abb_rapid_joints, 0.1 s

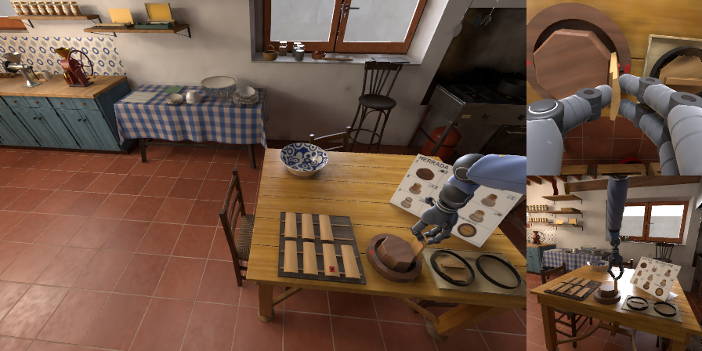R joints 96 42 -126 87 -61 3 -152, 820 -411 974, 1 -7 -100, 28 -96 7, 2, tips 0 -12 176, 15 13 178, -15 13 177. Torso joints 920. Base. Camera 137 21 1743, 70 27 -66, 35 -94 -1
MoveAbsJ [96.3,42.3,-125.8,86.8,-61.1,2.7,-151.7], vmax, fine, tool0;
g_MoveTo 2.5;
Set_thumb [0.0,-11.9,175.9];
Set_index [15.2,13.0,177.7];
Set_middle [-15.2,13.2,177.5];
Set_torso [920.1];
Set_base [0.0,0.0,0.0];

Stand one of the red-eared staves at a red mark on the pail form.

MoveAbsJ [96.3,42.3,-125.8,86.8,-61.1,2.7,-151.8], vmax, fine, tool0;
g_MoveTo 1.5;
Set_thumb [0.0,-13.4,175.9];
